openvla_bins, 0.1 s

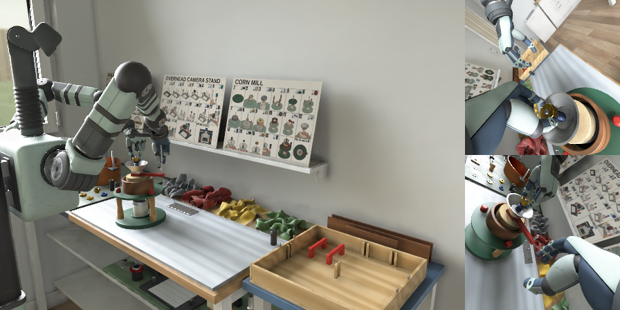R -256 27 1401, 1 97 25, 2 -25 97, 39, tips 13 13 105, 20 65 106, 5 65 105, -8 34 55. L -373 10 1533, 1 97 25, -84 -13 53, 12, tips 14 -22 104, 12 -56 105, 5 -38 53, -8 -36 46. Base. Camera 657, -1 -97 -25

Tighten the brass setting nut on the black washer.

128 128 128 128 128 128 124 128 128 128 128 128 128 128 128 128 128 128 128 128 128 128 128 128 128 0 129 137 133 126 118 135 128 128 128 128 128 128 128 128 128
